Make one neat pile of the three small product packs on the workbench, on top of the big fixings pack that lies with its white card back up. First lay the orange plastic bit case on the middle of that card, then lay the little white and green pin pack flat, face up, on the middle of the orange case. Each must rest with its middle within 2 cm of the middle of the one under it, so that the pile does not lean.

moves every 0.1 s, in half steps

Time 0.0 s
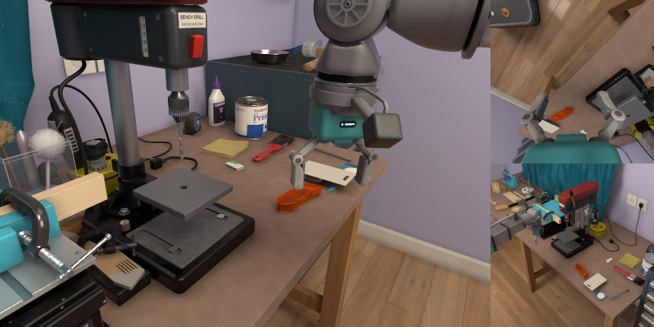C524 R526547338500600500401500483070e548499327

hold
R501500504499502501500
R505500512494508503500
R510498523487516504500
R514498533481522506500
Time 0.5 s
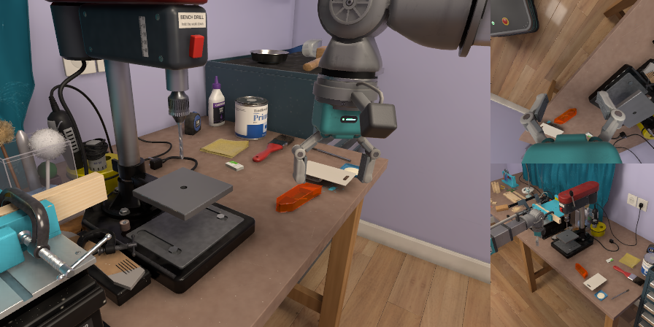C524 R527547342497600494400497491070e550499331

R514496542478526509500
R514494544478528509500
R512492549478528509500
R511490550476526509500
R509488551476526509500
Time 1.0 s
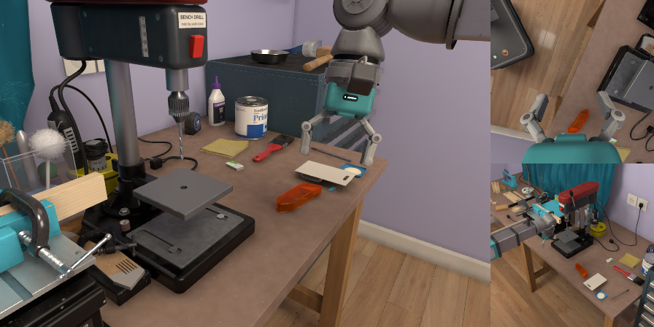C524 R531546353486596477402490515070e557499349

R508486553477528510500
R506484557477528510500
R506482560477526510500
R503480562475526512500
R505476564475526512500
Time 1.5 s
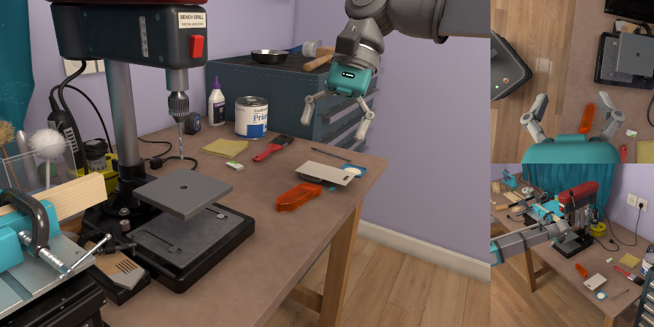C524 R532541371467586461412487545070e565499370

R505474567475524512500
R504472570475524512500
R503470574474524513500
R504468578474524513500
R505466582474522513500
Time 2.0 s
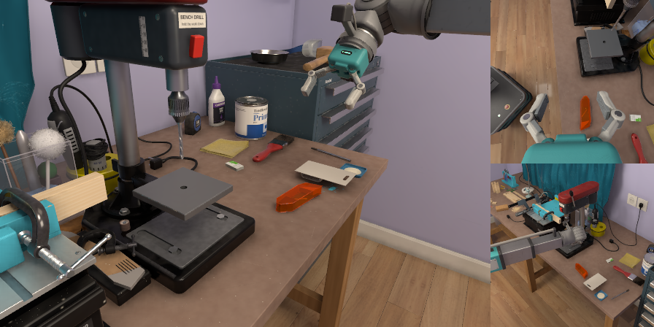C524 R534533391448570451426491566070e573499392

R507464584473522515500
R508462585473520515500
R508460588474520516500
R507464575478516512500
R508472555484512509500
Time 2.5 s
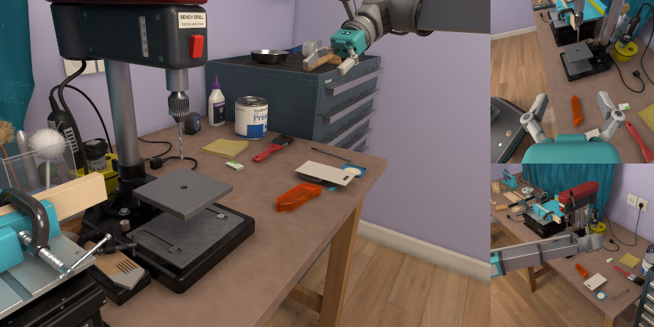C524 R536523412432551448439499579070e581499414

R504484531491506505500
hold
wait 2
R500498500
R500500500
R500504500e500506500
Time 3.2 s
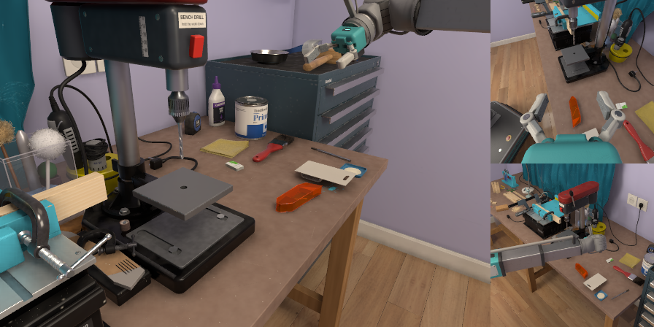C524 R536522415430548448440500580070e583498418

R500514500e500516500
R500524500e500526500
R500534500e500534500
R500542500e500540500
R500550500e499544499
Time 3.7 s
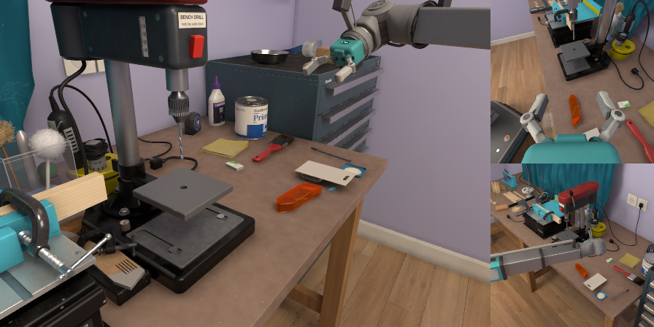C524 R536529415430549448440500580070e583506418

R500556500e497544497
R500554500499500501500e499544499
R500550500e500544500
R500550500e501544499
R500550500e501544499
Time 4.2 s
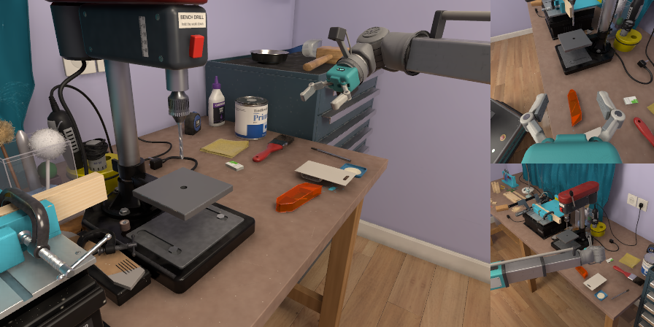C524 R536542415431550448440500580070e582518418

R500550500e501544499
R500552500e500544497
R500552500e500544497
R500552500e500544497
R500550500e501544499
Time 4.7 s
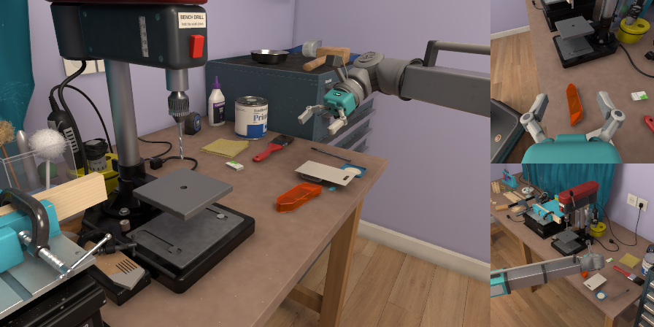C524 R536555415431550448440500580070e582531418

R501550499e501544499
R500550500e501544499
R500550500e501544499
R500552500e501544499
R500550500e501544499
